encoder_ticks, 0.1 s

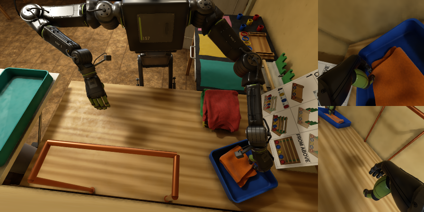R joints 53 92 -71 143 47 -44 53, 346 -257 153, 6 11 -99, 96 28 9, 50, tips 15 14 124, 21 79 125, 4 80 125, -13 80 121, -27 82 110. L joints 72 36 -88 43 53 -54 53, 653 429 29, -10 8 -99, -84 -54 5, 0, tips 15 -41 121, 17 -55 123, 6 -44 64, -10 -41 58, -21 -41 52. Torso joints 442. Base. Camera 785 -19 812, -52 3 -86, 5 100 0
2651,3099,1238,3678,2582,1549,2646,50,15,14,124,21,79,125,4,80,125,-13,80,121,-27,82,110,2863,2455,1046,2537,2657,1438,2648,0,15,-41,121,17,-55,123,6,-44,64,-10,-41,58,-21,-41,52,442,0,0,2048

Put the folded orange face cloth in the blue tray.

2651,3099,1239,3678,2583,1549,2646,50,15,14,124,21,79,125,4,80,125,-13,80,121,-27,82,109,2863,2456,1046,2543,2654,1436,2653,0,19,-63,111,21,-33,113,6,-45,63,-11,-42,57,-21,-41,52,442,0,0,2048
